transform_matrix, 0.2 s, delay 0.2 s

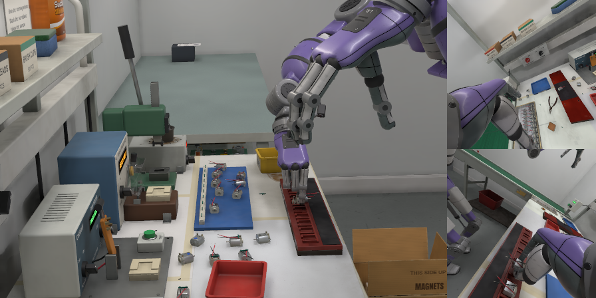R 320 -309 55, -7 3 -100, 34 94 0, 8, tips 16 31 124, 15 62 125, 7 45 63, -10 43 55. L 534 264 370, 0 0 -100, -100 0 0, 96, tips 15 12 123, 21 -106 124, 4 -106 125, -13 -107 122. Base. Camera 903 948 570, -30 -91 -28, -95 32 -3
right matrix: -0.939 0.337 -0.067 0.320 0.336 0.941 0.029 -0.309 0.073 0.004 -0.997 0.055; gripper: 0.008; thumb: 0.016 0.031 0.124; index: 0.015 0.062 0.125; middle: 0.007 0.045 0.063; ring: -0.010 0.043 0.055
left matrix: 0.000 -1.000 0.001 0.534 -1.000 0.000 -0.002 0.264 0.002 -0.001 -1.000 0.370; gripper: 0.096; thumb: 0.015 0.012 0.123; index: 0.021 -0.106 0.124; middle: 0.004 -0.106 0.125; ring: -0.013 -0.107 0.122
base: 0.000 0.000 0.000

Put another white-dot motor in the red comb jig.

right matrix: -0.939 0.337 -0.069 0.321 0.336 0.942 0.030 -0.310 0.075 0.005 -0.997 0.049; gripper: 0.000; thumb: 0.016 0.043 0.121; index: 0.017 0.051 0.123
left matrix: 0.001 -1.000 0.001 0.534 -1.000 -0.001 -0.002 0.264 0.002 -0.001 -1.000 0.370
